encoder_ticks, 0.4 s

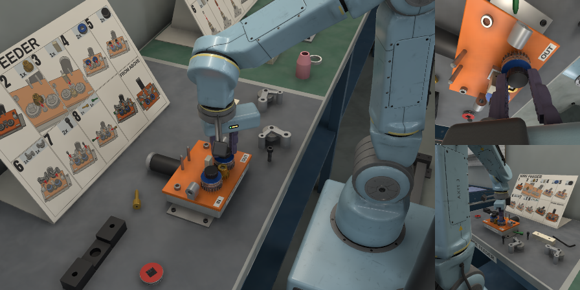R joints -9 0 18 121 -19 68 59, 360 155 83, 0 0 -100, -77 -64 0, 24. Torso joints 356. Camera 63 773 698, 33 -68 -66, -91 -41 -3
1944,2051,2257,3430,1832,2824,2720,24,356

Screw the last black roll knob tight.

1950,2045,2248,3435,1836,2832,3027,16,356
